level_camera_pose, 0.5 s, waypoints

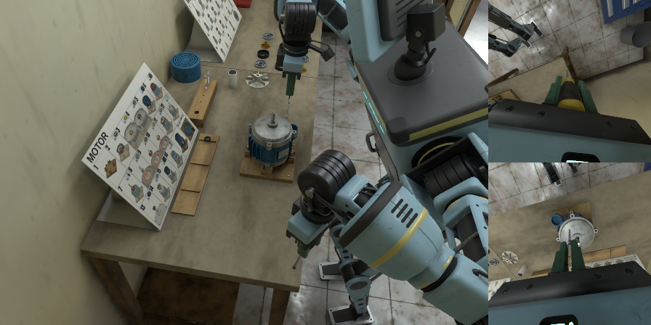R 132 643 860, -1 100 0, -19 0 -98, 8. L 134 670 388, 0 100 0, -71 0 -71, 29. Base. Camera 927, 0 74 67, 100 -1 0
R533661465499600500481500402008 L533667347500600500429500429029 B500500500

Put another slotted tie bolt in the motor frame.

R537667460500600500482500402000 L533668347501600499429500429000
